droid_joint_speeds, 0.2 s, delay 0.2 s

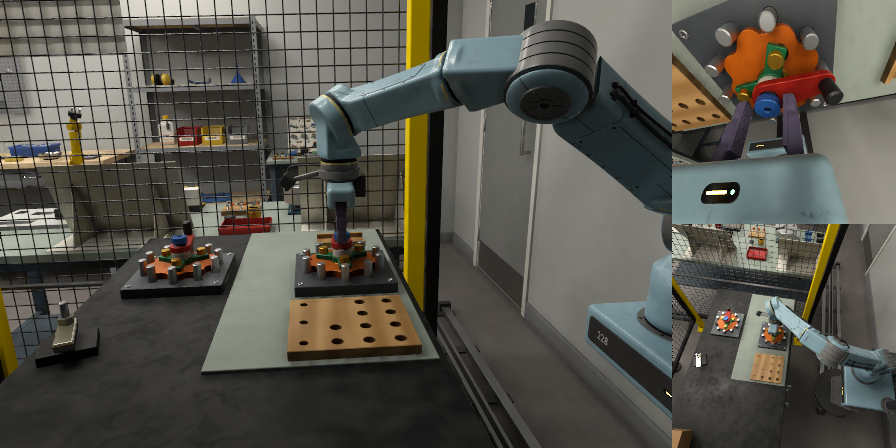R joints -20 53 -63 79 20 90 111, 635 -121 82, 0 0 -100, -4 -100 0, 38. Torso joints 589. Base. Camera 683 694 318, -5 -96 -27, -100 6 -3

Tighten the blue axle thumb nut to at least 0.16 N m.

[0.17, -0.12, 0.41, -0.10, -0.24, -0.16, -1.03, 0.47, 0.000, 0.000, 0.000, 0.00]
